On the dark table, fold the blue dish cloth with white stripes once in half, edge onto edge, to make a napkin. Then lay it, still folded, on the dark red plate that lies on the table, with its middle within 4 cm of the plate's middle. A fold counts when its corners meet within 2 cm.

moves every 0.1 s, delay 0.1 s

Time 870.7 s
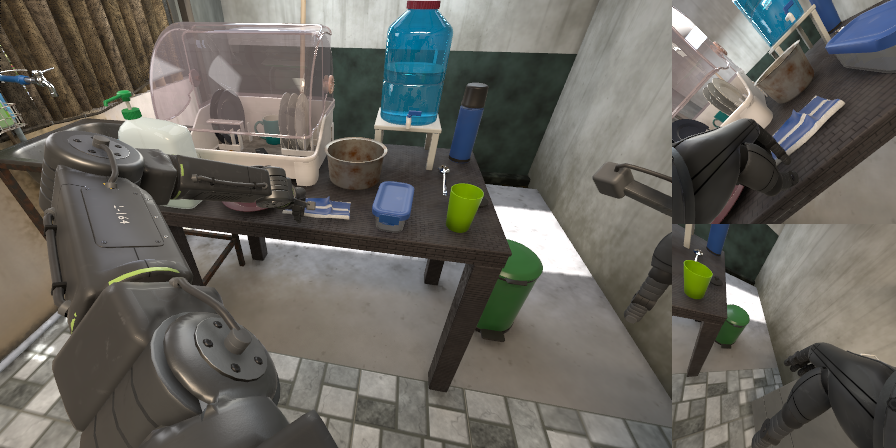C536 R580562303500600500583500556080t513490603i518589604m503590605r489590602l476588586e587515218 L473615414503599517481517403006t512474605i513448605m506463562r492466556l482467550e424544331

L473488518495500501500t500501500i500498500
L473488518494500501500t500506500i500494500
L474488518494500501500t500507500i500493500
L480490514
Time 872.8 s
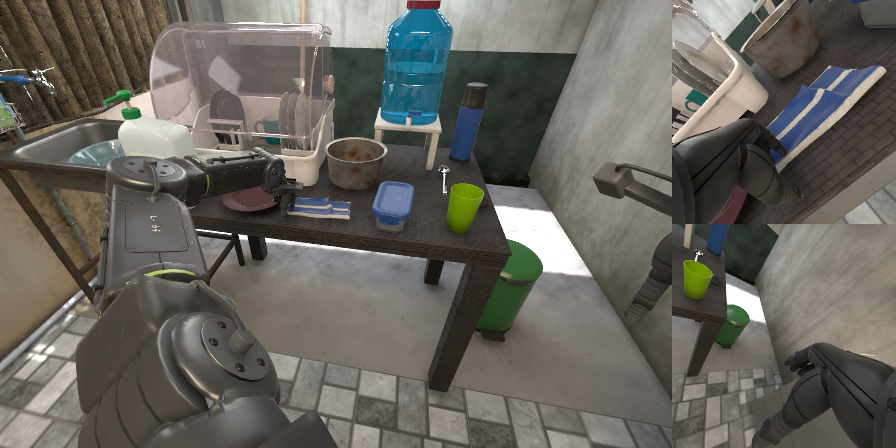C536 R580562303500600500583500556080t513490603i518589604m503590605r489590602l476588586e587515217 L465622425499600494481494402025t512486605i513434605m506463562r492466556l482467550e432554338

L496501482505500499500
L497501482506500499500
L498501486
Li500502500
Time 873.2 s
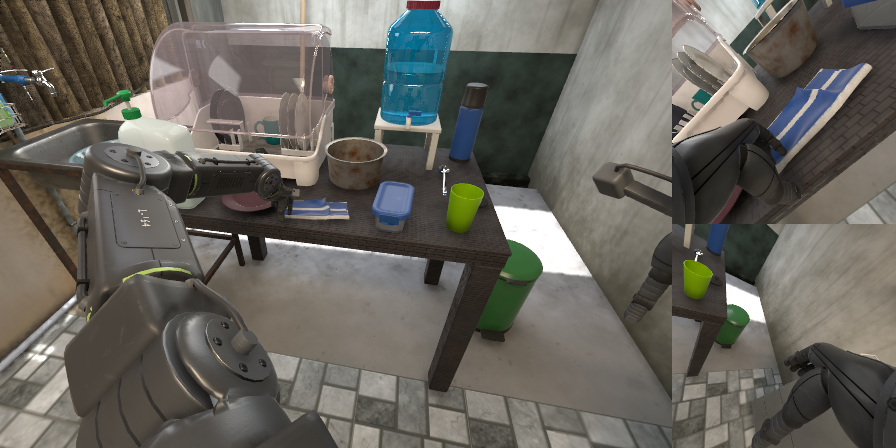C536 R580562303500600500583500556080t513490603i518589604m503590605r489590602l476588586e587515218 L463622420499600499481498402025t512486605i512434605m506463562r492466556l482467550e428549336

hold
hold
hold
L498501493507500499500
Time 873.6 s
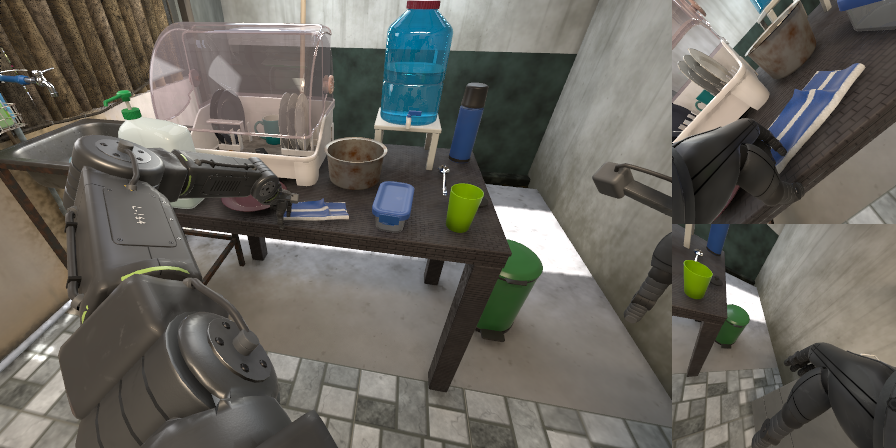C536 R580562303500600500583500556080t513490603i518589604m503590605r489590602l476588586e587515218 L463622419500600500481500402025t512486605i512434605m506463562r492466556l482467550e427547335

L496503487514500498500e489490490
L495505481520500496500
L496506478521501495500
L498507480522501494500i501501500
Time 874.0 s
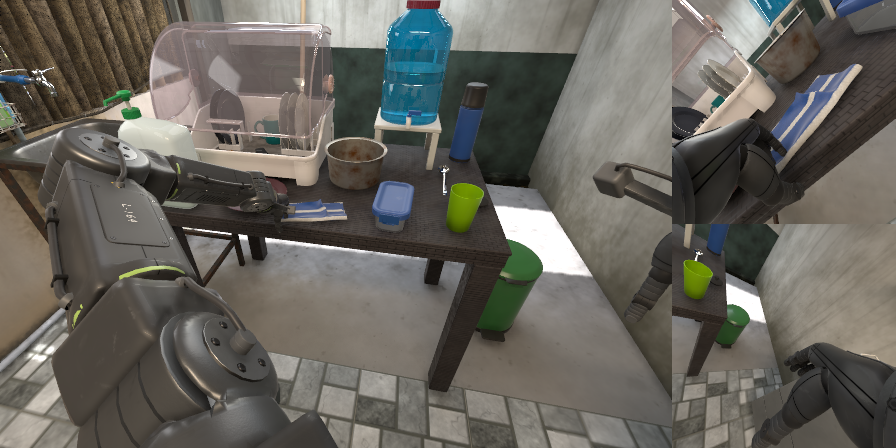C536 R580561303500600500583500556080t513490603i518589604m503590605r489590602l476588586e587515218 L462623416501599516482516403025t512486605i512435605m506463562r492466556l482467550e424544332

L500506484523501494500
L501505491524501494500
L502503496525501494500
L503503501525501494500i500502500
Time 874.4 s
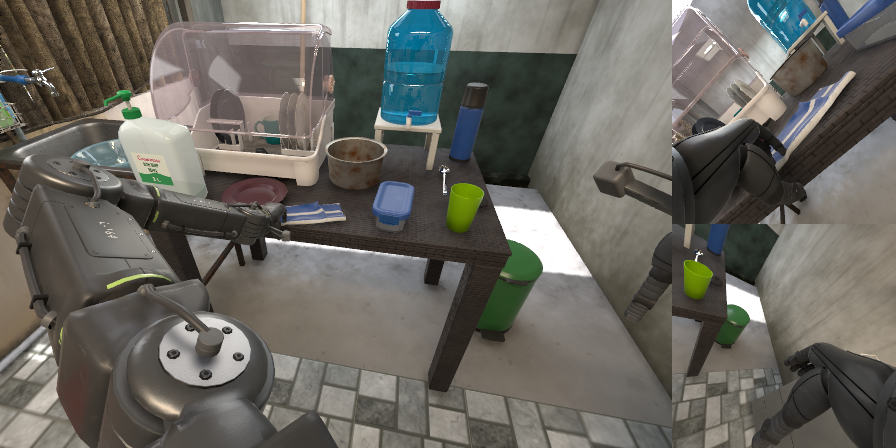C536 R580561303500600500583500556080t513490603i518589604m503590605r489590602l476588586e587515218 L461625412507591540483541410025t512486605i513434605m506463562r492466556l482467550e417549326

L503503504525500495500
L503505505524500495500i499500500
L502506504523501495500
L502507502520501496500i500499500
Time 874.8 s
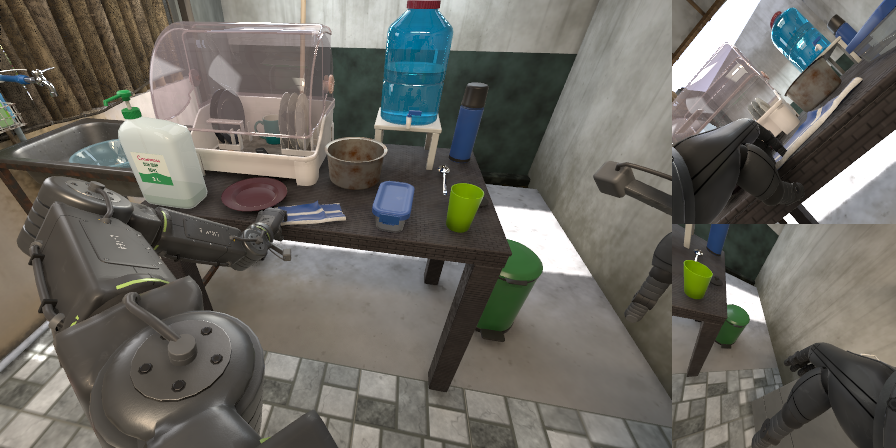C536 R580561303500600500583500556080t513490603i518589604m503590605r489590602l476588586e587515218 L462626415511577563486564425025t512486605i513436605m506463562r492466556l482467550e417556326

L501506500516501497500t500498500i500502500e522505520
L500503497t501495499i501505499r500500499e515501513
L500500494505500499500t500498500i500502500r500499500e507498506
L499498492t500499500r500499500e500498500
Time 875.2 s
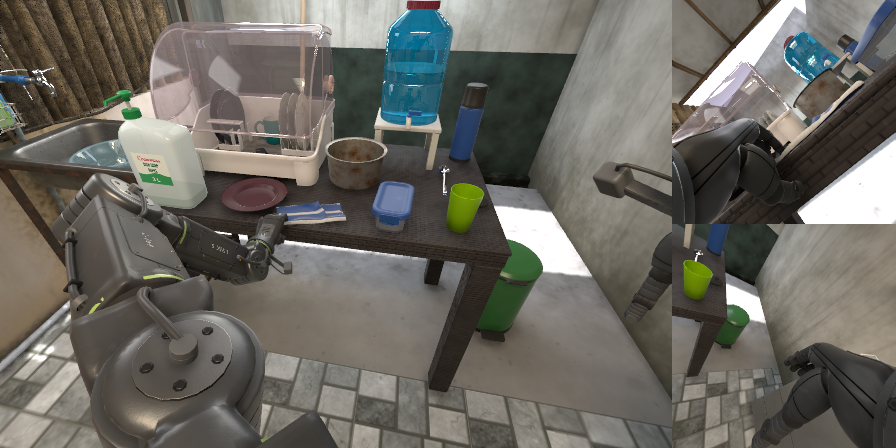C536 R580562303500600500583500556080t513490603i518589604m503590605r489590602l476588586e587515218 L463627415515565574487576436023t512485604i512435605m506463562r492466555l482467550e423559332

L498497492t500495499i500507499m500500499r500500499l500500499e497498498
L498496492t500496500i500505500m500500501r500501500l500500501
L498495493t500496500i500505500l500500501
L499495496i500504500r500500501
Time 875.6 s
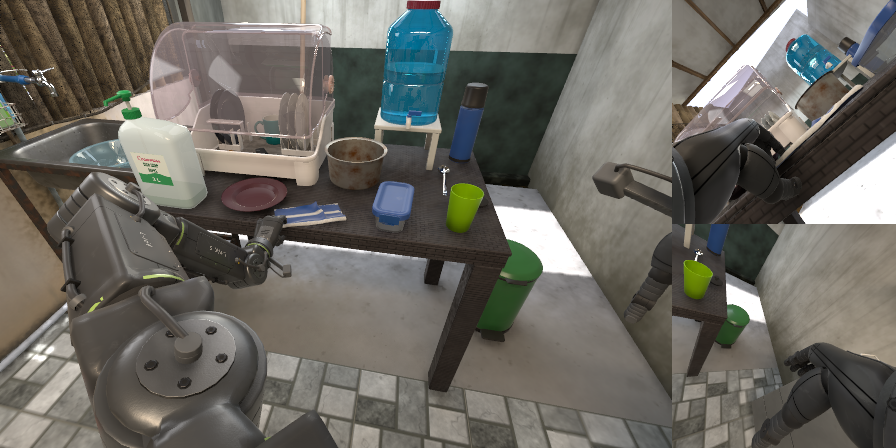C536 R580562303500600500583500556080t513490603i518589604m503590605r489590602l476588586e587515218 L462627413515564576488577437017t513480604i512439605m506463562r492466555l482467550e422558331

L500495499t500497500i500505500
L500494500t500497500i500505500
L500494500t500497500i500505500
L500493500t500497500i501505500
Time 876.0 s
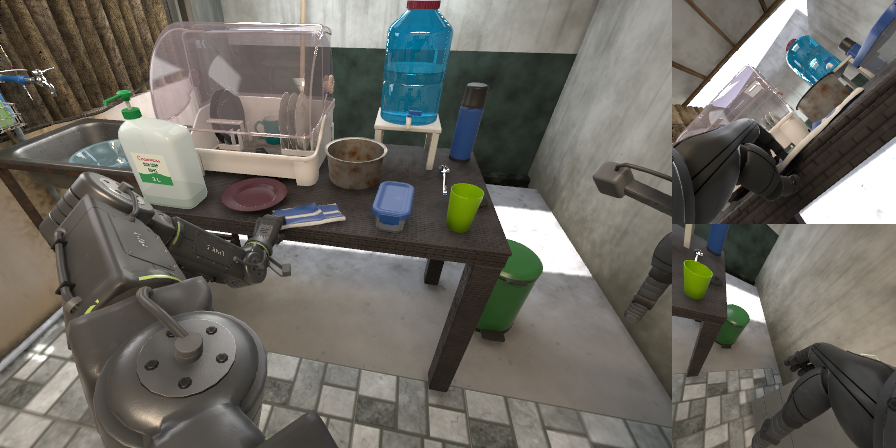C536 R580562303500600500583500556080t513490603i518589604m503590605r489590602l476588586e587515218 L462625412515564575488577437011t513477604i512444605m506463563r492466556l482467550e421557330

L500493499t500497500i501505500
L500492499t500497500i501505500
L500492498t500496500i500505500
L500492498t500496500i500505500
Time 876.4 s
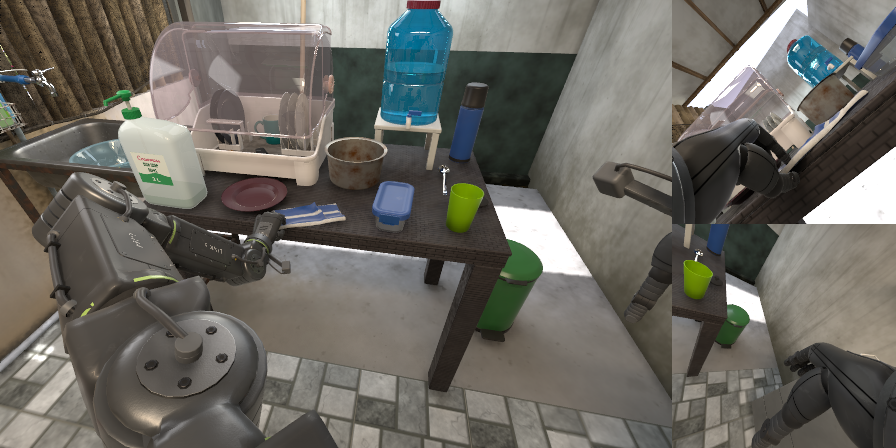C536 R580562303500600500583500556080t513490603i518589604m503590605r489590602l476588586e587515218 L462623413515564575488577437004t513473604i514450606m506463563r492466556l482467550e419557329

L499493498t500496500i501505500
L499493498t500496500i501506499
L500493499t500496500i501506499
Lt499496500i500505499
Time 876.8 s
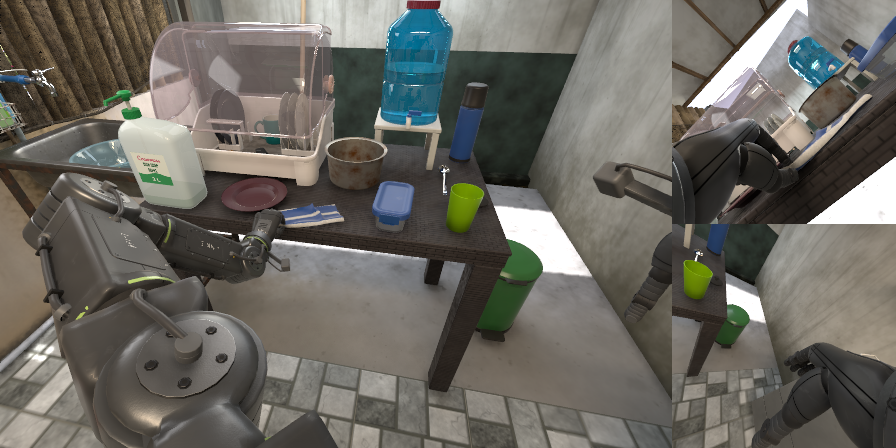C536 R580562303500600500583500556080t513490603i518589604m503590605r489590602l476588586e587515218 L462621412515564575488577437000t513469604i514456605m506463563r492466556l482467550e418556328

Lt499495500i500505499
Lt500494499
Lt500492499i501505498
Lt500494498
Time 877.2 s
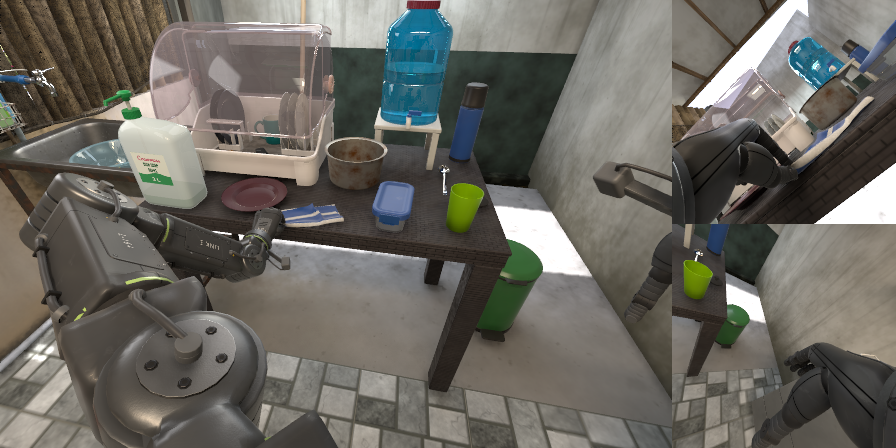C536 R580562303500600500583500556080t513490603i518589604m503590605r489590602l476588586e587515218 L462620412515564575488577437000t513468605i514456606m506463563r492466556l482467550e418556327

Lt501490497i502510497m500500498r500500498l500500498
Lt501486495i502515495m500500497l501500498
Lt501485494i502516494r500500497l501500498
Li503515494m500500497l501500498
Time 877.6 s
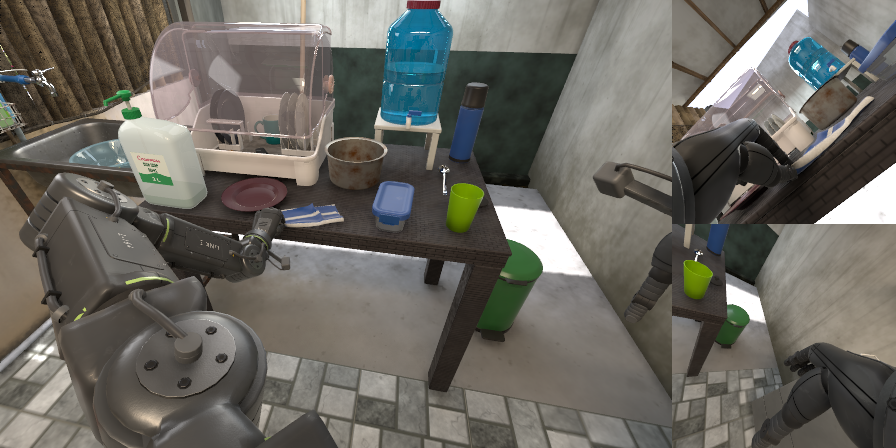C536 R580562303500600500583500556080t513490603i518589604m503590605r489590602l476588586e587515218 L462620412515564575488577437000t512468605i514456606m506463560r492466554l482467549e418556327

Lr500500498
Li500514494m500500497r500500498l500500498
Lt502483494r500500498l500500498
Li502514494m500500497r500500498
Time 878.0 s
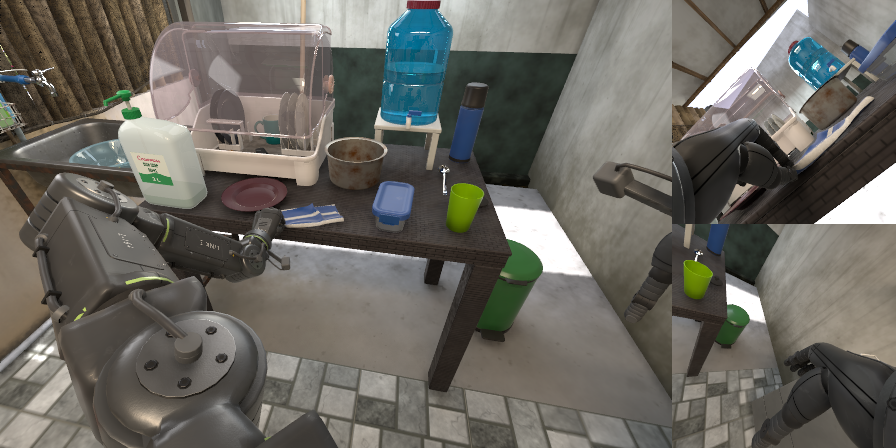C536 R580562303500600500583500556080t513490603i518589604m503590605r489590602l476588586e587515218 L462620412515564575488577437000t512469605i515458605m506463557r492466551l482467546e418556327

Lr500500498l500500498
Li501514494m500500498r500500498
Lm500500498r500499498l500499498
hold
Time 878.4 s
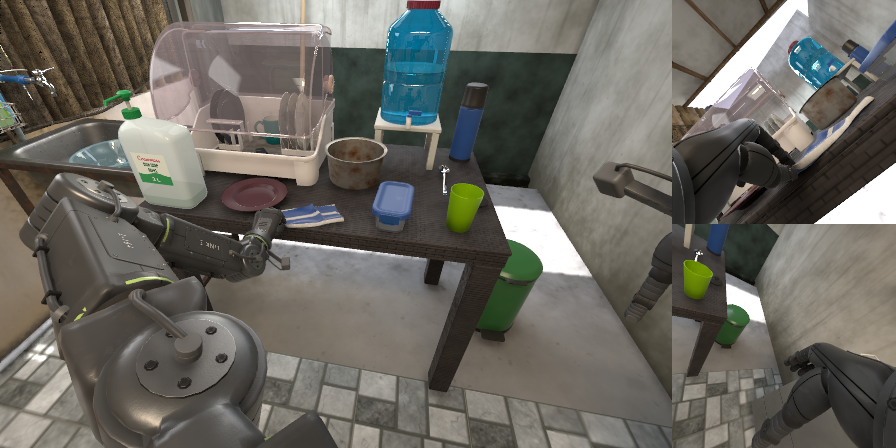C536 R580562303500600500583500556080t513490603i518589604m503590605r489590602l476588586e587515218 L462620412515564575488577437000t512468605i515457606m506463554r492467549l482467544e418556327

Lm500499498
Lm500499499r499499499l500499499
L500495500
L500485501
L501473504r500499499
L502463508500501500500
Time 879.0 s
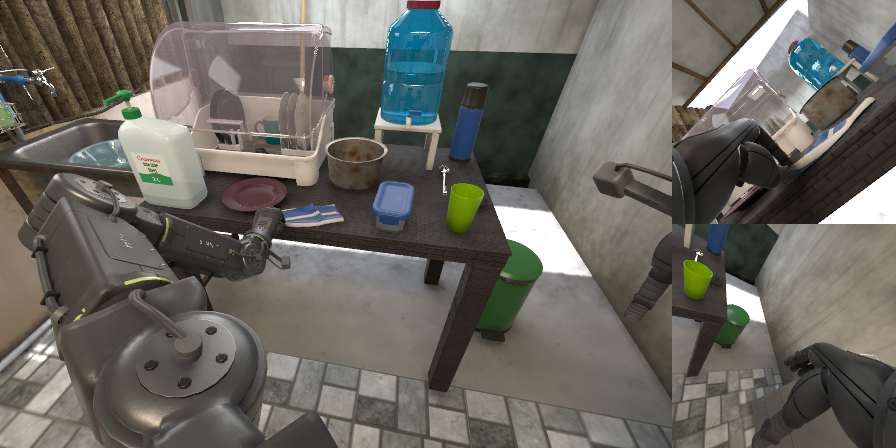C536 R580562303500600500583500556080t513490603i518589604m503590605r489590602l476588586e587515218 L462619413515564575487577437000t511467605i514457606m506462552r491465547l482465543e417556326

L504458513500503500500
L506456519501505499500
L506460525502506499500
L506468531503506499500
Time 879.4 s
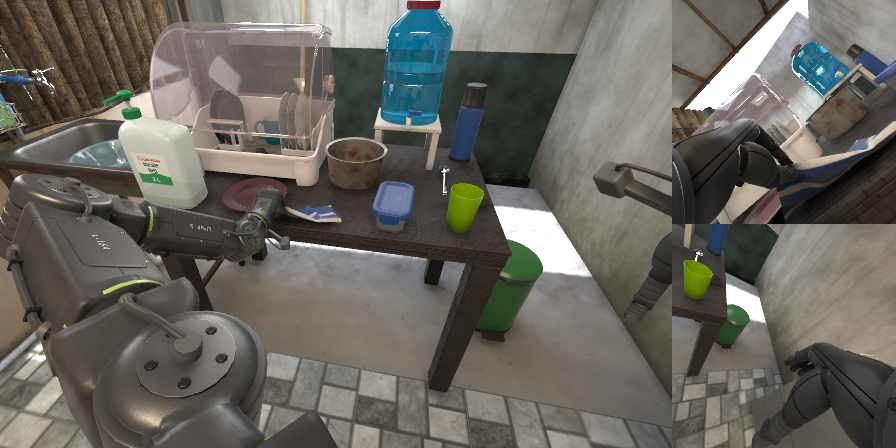C536 R580562303500600500583500556080t513490603i518589604m503590605r489590602l476588586e587515218 L463609416516564575487576437000t511467605i514457606m506462552r492464547l482465542e413553323

L505479534503506499500
L503488534
L502493529502503500500
L500496518501502500500
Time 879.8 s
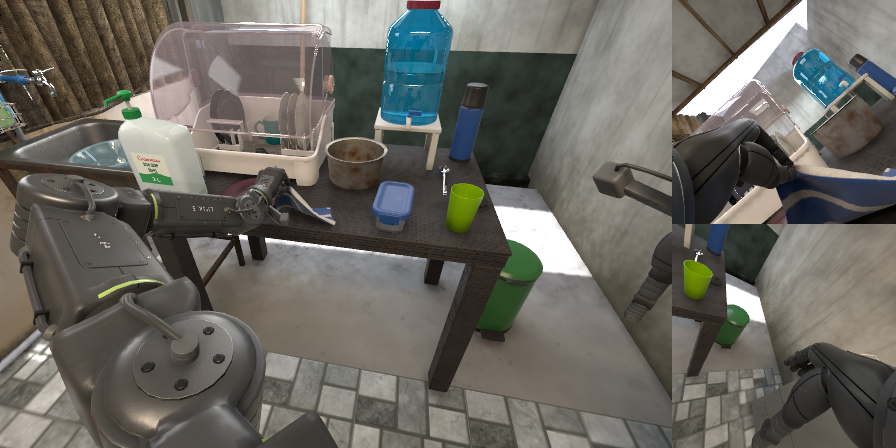C536 R580562303500600500583500556080t513490603i518589604m503590605r489590602l476588586e587515218 L466599427522562575483578440000t511467605i514457606m506462552r492464547l482465542e416554325

hold
hold
hold
hold
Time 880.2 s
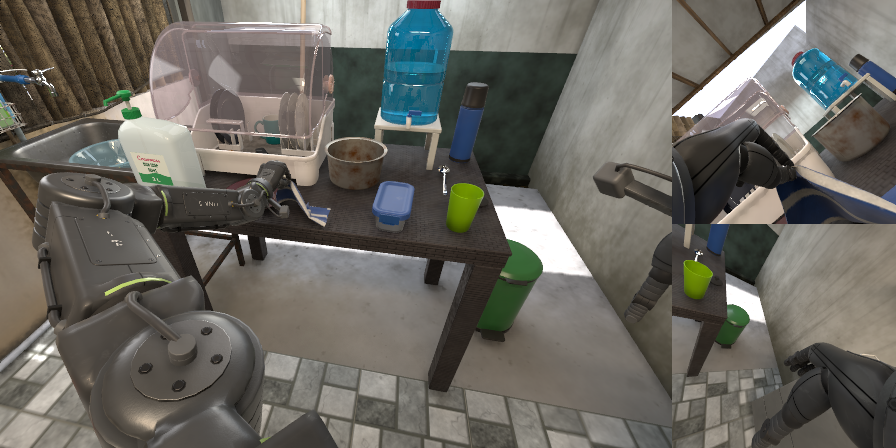C536 R580562303500600500583500556080t513490603i518589604m503590605r489590602l476588586e587515218 L466599432523562575481579441000t511467605i514457606m506462553r492464547l482465542e418555328

hold
hold
hold
hold
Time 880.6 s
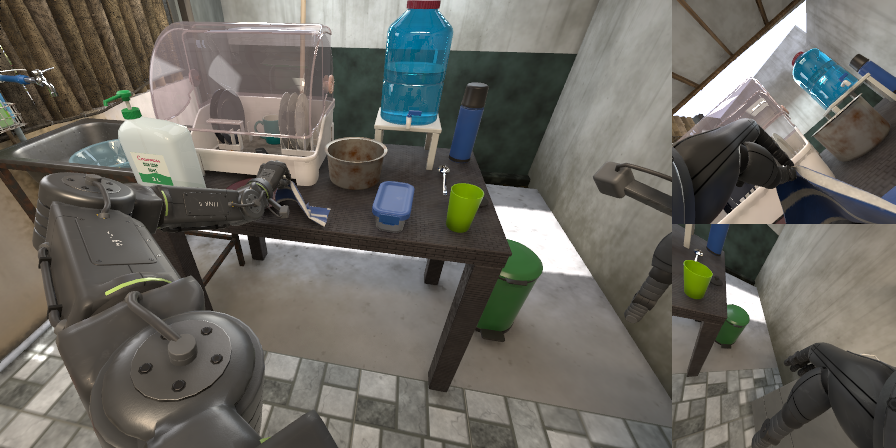C536 R580562303500600500583500556080t513490603i518589604m503590605r489590602l476588586e587515218 L466599432523562575482579441000t511467605i514457606m506462553r492464547l482465542e418555328

hold
hold
hold
hold
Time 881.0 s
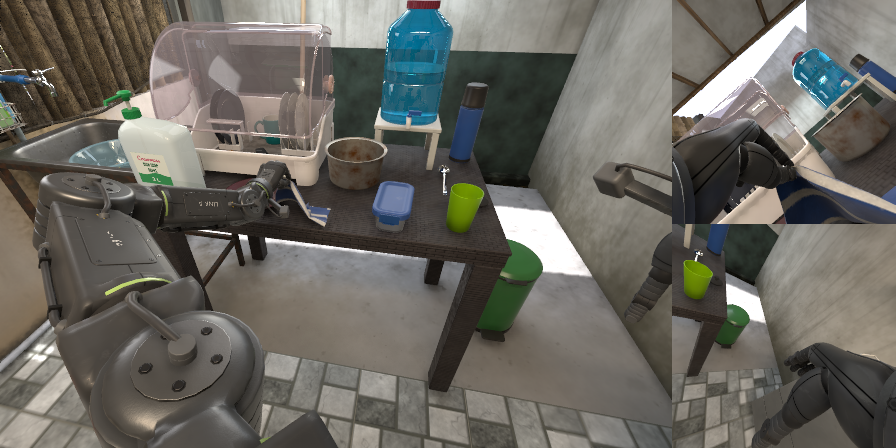C536 R580562303500600500583500556080t513490603i518589604m503590605r489590602l476588586e587515218 L466599432523562575482579441000t511467605i514457606m506462552r492464547l482465542e418555328

L499494502502500499500
L497489506504499499500
L491488516506497498500
L484492526506494499500
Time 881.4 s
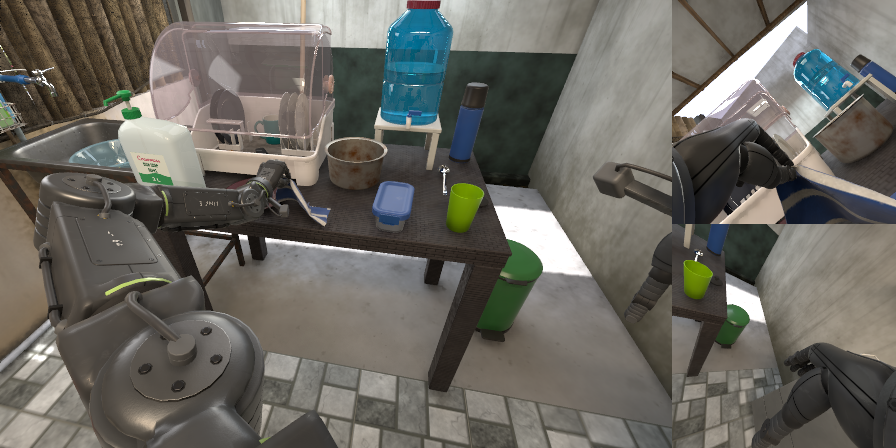C536 R580562303500600500583500556080t513490603i518589604m503590605r489590602l476588586e587515218 L466598433524561576482579442000t511467605i514457606m506462552r492464547l482465542e419555328

L474498534505491499500
L465502538504489499500
L463504532503489499500
L467504523502490500500
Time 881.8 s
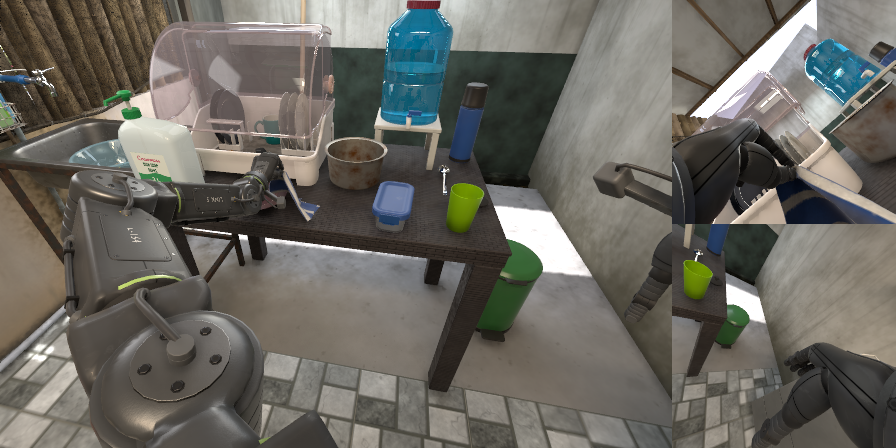C536 R580562303500600500583500556080t513490603i518589604m503590605r489590602l476588586e587515218 L458596443518556581488583446000t511467605i514457606m506462553r492464547l482465542e424557333

L478502512501492500500
hold
hold
hold
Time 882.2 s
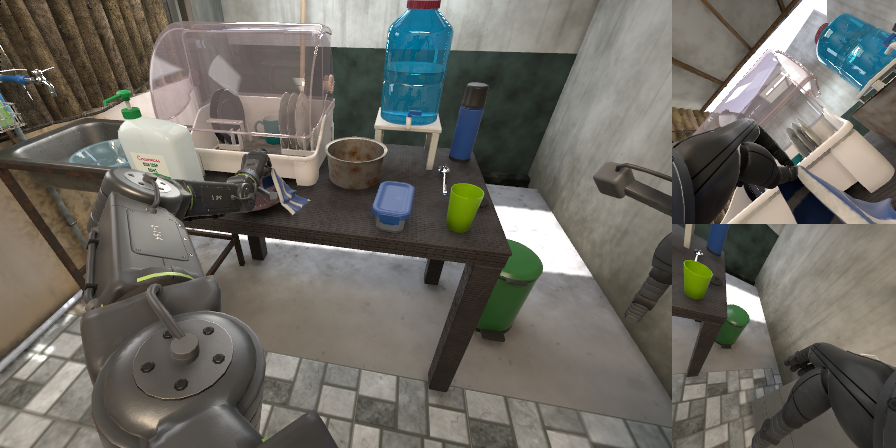C536 R580562303500600500583500556080t513490603i518589604m503590605r489590602l476588586e587515217 L450597449512555583493584446000t511467605i514457606m506462553r492464547l482465542e429558336

hold
L483499506494497504500
L468499513488494507500
L461499516485493509500
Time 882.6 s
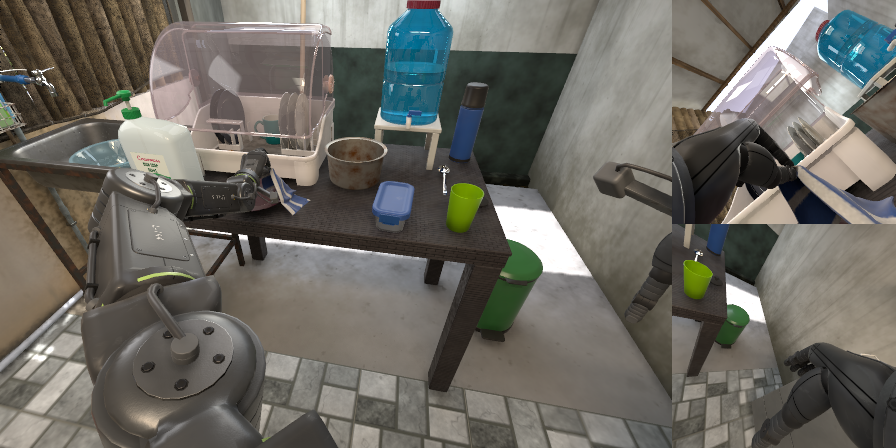C536 R580562303500600500583500556080t513490603i518589604m503590605r489590602l476588586e587515217 L449598450510556583493583445000t511467605i514457606m506462553r492464547l482465542e429558336

L466500513486493508500
L472500510488493507500
L475501508489493507500
L477505504488494507500
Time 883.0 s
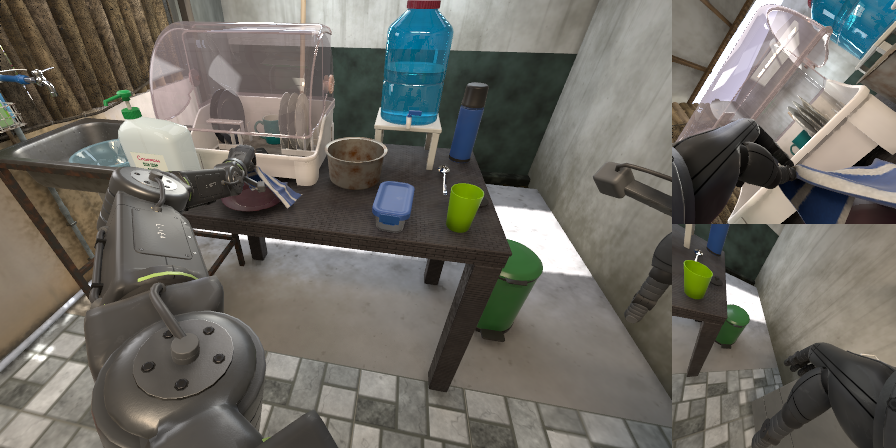C536 R580562303500600500583500556080t513490603i518589604m503590605r489590602l476588586e587515217 L438598454500567574491574433000t511467605i514457606m506462552r492464547l482465542e431559338

L480509499487495507500
L482512491489496506500
L483512484491497504500
L482515478494498502500
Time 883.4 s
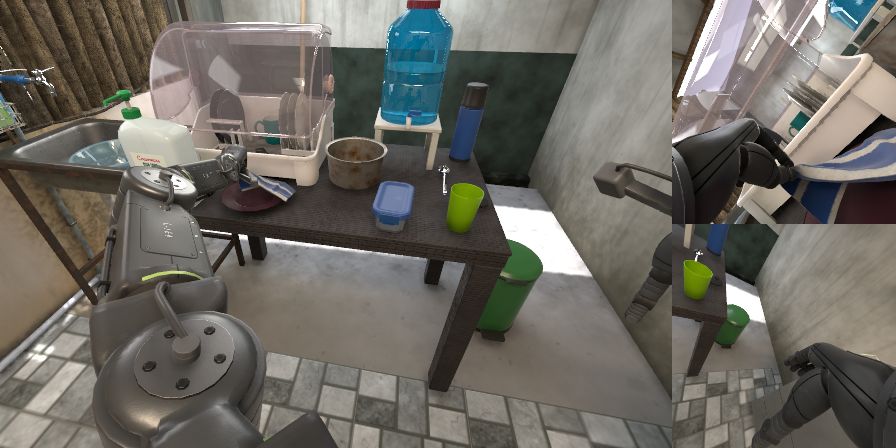C536 R580562303500600500583500556080t513490603i518589604m503590605r489590602l476588586e587515217 L430602455489577563490562422000t511467605i514457606m506462552r492464547l482465542e433559339

Re499500503 L481518476495499501500e480499487
L480522477
L480525480
L482525484
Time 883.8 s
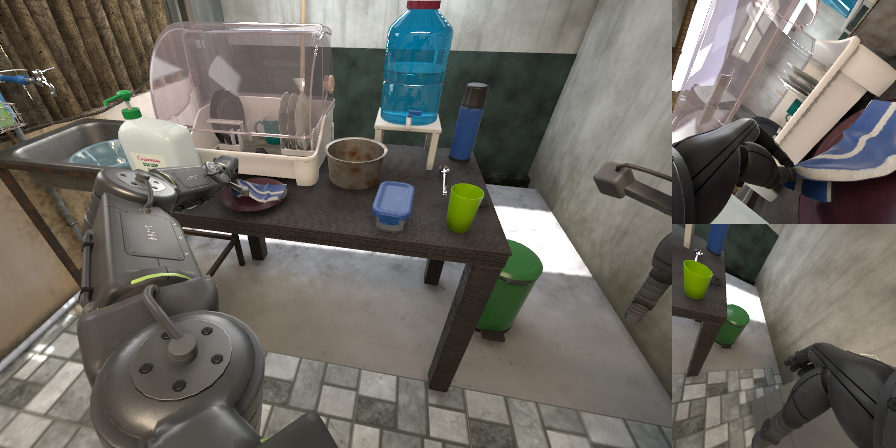C536 R580562303500600500583500556080t513490603i518589604m503590605r489590602l476588586e587515218 L423608449486580558490557419000t511467605i514457606m506462552r492464547l482465542e427558335

L486521488
L490513492
hold
hold
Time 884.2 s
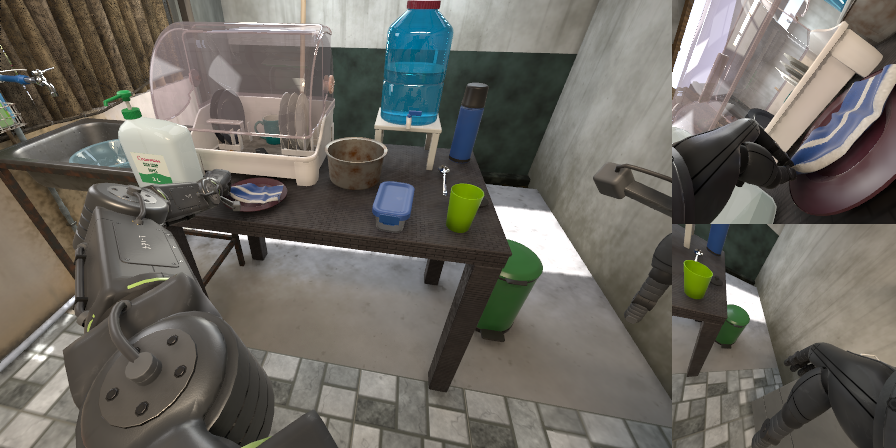C536 R581562303500600500583500556080t513490603i518589604m503590605r489590602l476588586e587515217 L418615445486580558490557418000t511467605i514457606m506462552r492464547l482465542e424562333

hold
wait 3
L501498498
L501497498
hold
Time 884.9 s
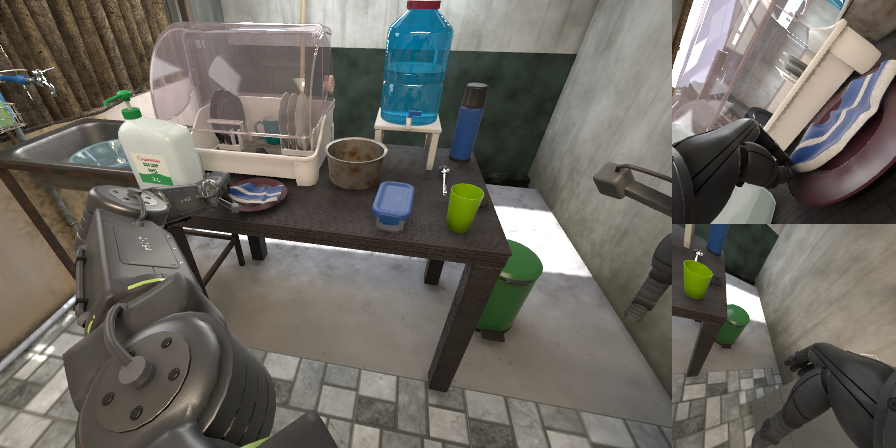C536 R581562303500600500583500556080t513490603i518589604m503590605r489590602l476588586e587515217 L418616445486581558490557418000t511467605i514457606m506462552r492464547l482465542e424563333

hold
hold
hold
L499498493495499499500
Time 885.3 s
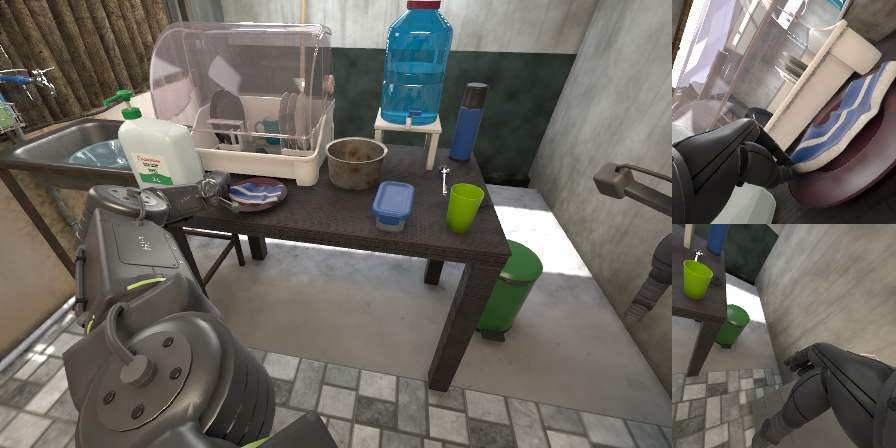C536 R580562303500600500583500556080t513490603i518589604m503590605r489590602l476588586e587515217 L418615445486581558490557418000t511467605i514457606m506462552r492464547l482465542e424563332

L498497488491498499500
L498496485487498498500
L500495485487498498500
L501496486487499498500
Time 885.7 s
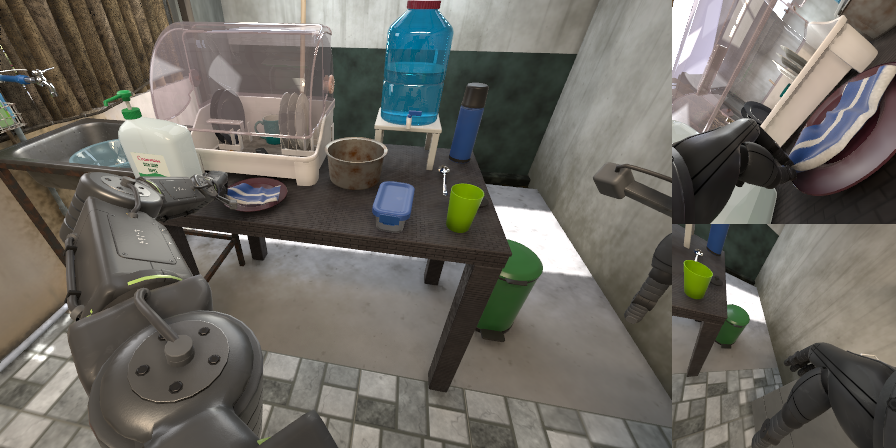C536 R581562303500600500583500556080t513490603i518589604m503590605r489590602l476588586e587515217 L417615441486586549492549413000t511467605i514457606m506462553r492464547l482465542e423558332

L502496487487499498500
L503497489487499498500
L504498490486499498500
L504499492489499498500
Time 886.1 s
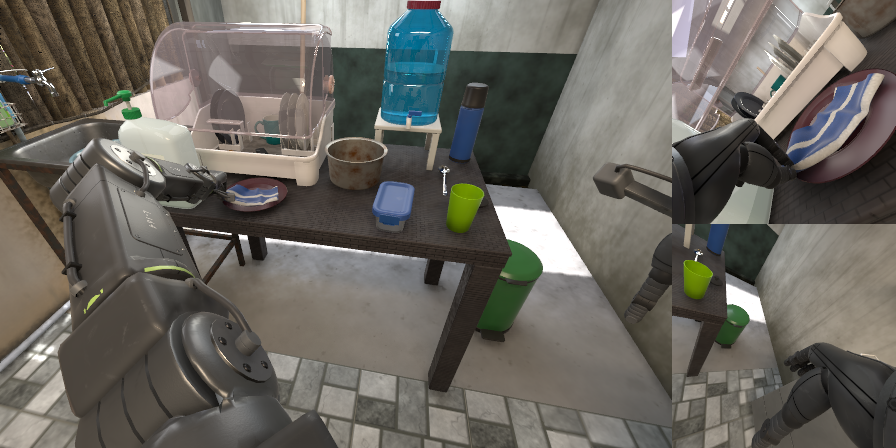C536 R581562303500600500583500556080t513490603i518589604m503590605r489590602l476588586e587515218 L417615437488593536495535407000t511467605i514457606m506462552r492464547l482465542e426548334

L503499495493499499500
hold
hold
hold
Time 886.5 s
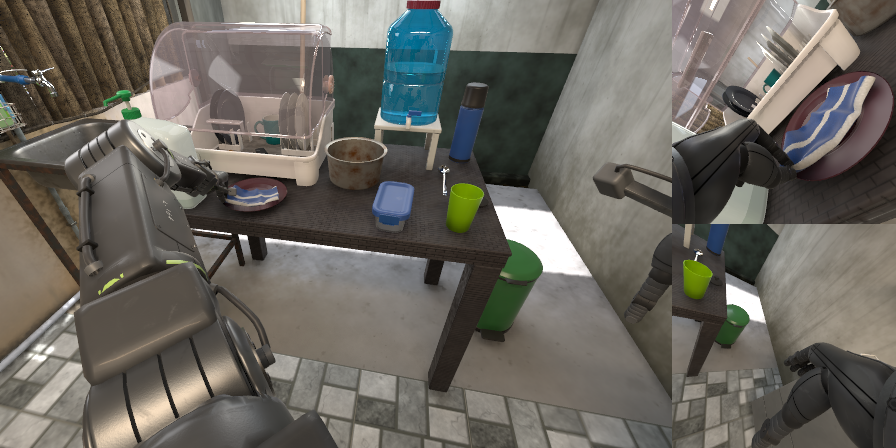C536 R580562303500600500583500556080t513490603i518589604m503590605r489590602l476588586e587515217 L418615436488595528496528404000t511467605i514457606m506462552r492464547l482465542e431543337

hold
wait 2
L501487501507501501500
L503474505513502502500
L506463511519502503500
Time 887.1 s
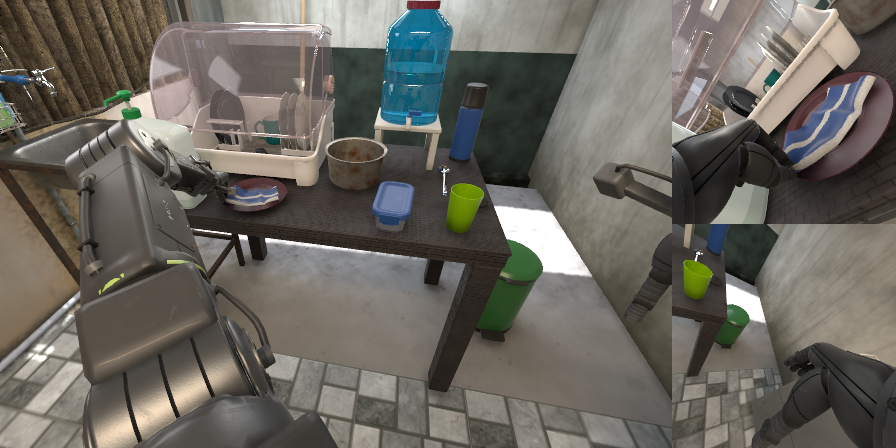C536 R580562303500600500583500556080t513490603i518589604m503590605r489590602l476588586e587515217 L418615436488595528496528404000t511467605i514457606m506462552r492464547l482465542e431543336

L509459518520501503500
L511461527520500503500
L512465535519500503500
L513474539516499502500
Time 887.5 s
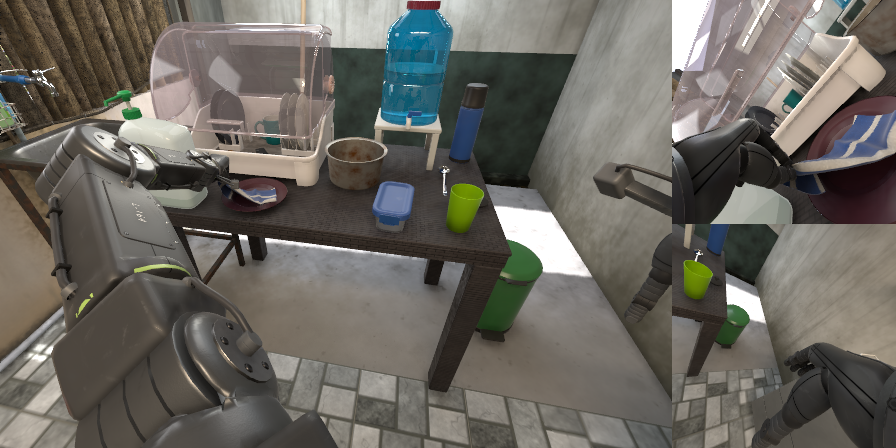C536 R581562303500600500583500556080t513490603i518589604m503590605r489590602l476588586e588515218 L420604441486588546493546411000t511467605i514457606m506462552r492464547l482465542e425544333

L512484539512499501500
L508497531
L505504522
Re500500502 L503505512e523526512
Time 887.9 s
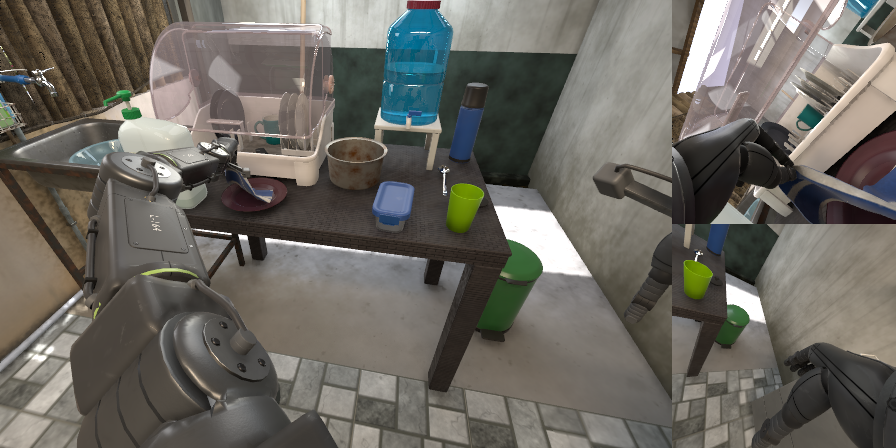C536 R580562303500600500583500556080t513490603i518589604m503590605r489590602l476588586e587515217 L424596455484578560493560420000t511467605i514457606m506462553r492464547l482465542e431555338

L502502505501499500500
hold
hold
hold
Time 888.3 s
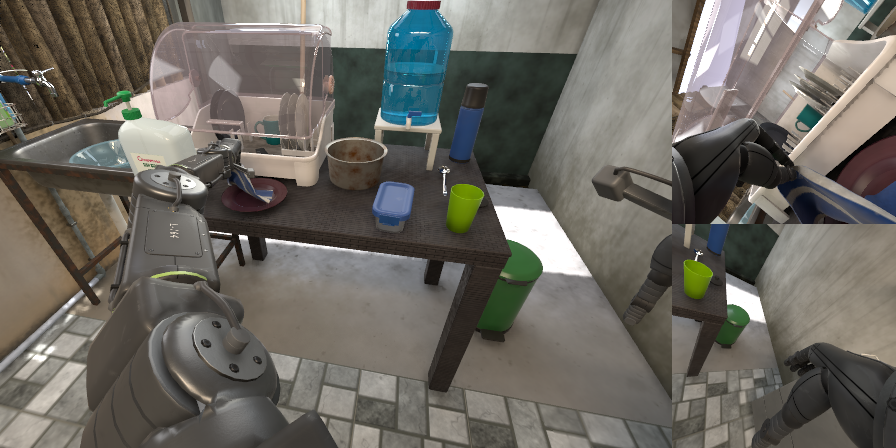C536 R580562303500600500583500556080t513490603i518589604m503590605r489590602l476588586e587515217 L425598458484578561493560421000t511467605i514457606m506462553r492464547l482465542e437561341

hold
hold
hold
hold
hold
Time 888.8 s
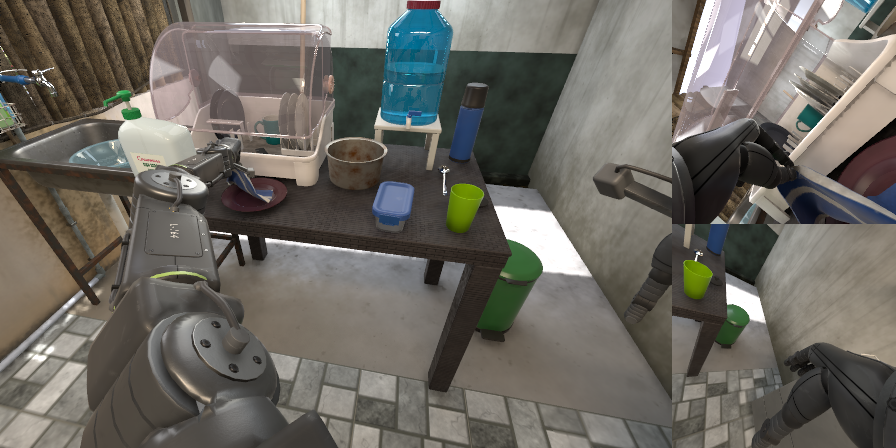C536 R580562303500600500583500556080t513490603i518589604m503590605r489590602l476588586e587515217 L425597458483578561493561421000t511467605i514457606m506462553r492464547l482465542e437561341

L500500497
hold
hold
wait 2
L494501495501497501500
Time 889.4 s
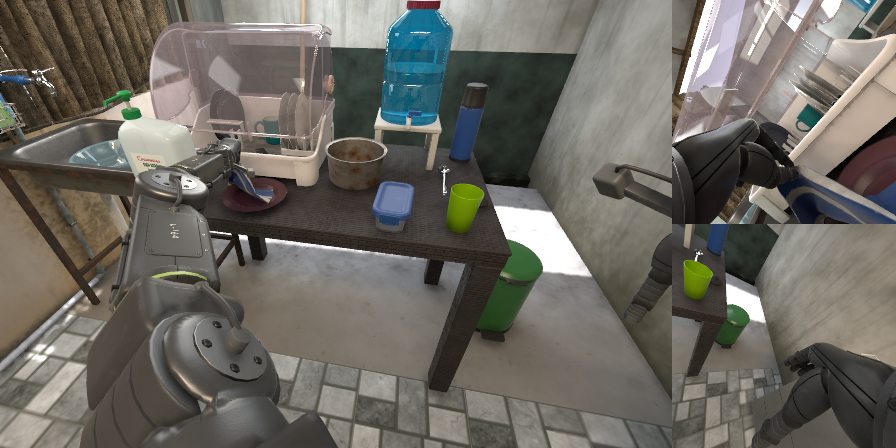C536 R580562303500600500583500556080t513490603i518589604m503590605r489590602l476588586e587515217 L425598458483578561493561421000t511467605i514457606m506462553r492464547l482465542e437561341

Re499501502 L490501495504495503500
L486501494506494504500
L485500494508494504500
L483503492508493504500
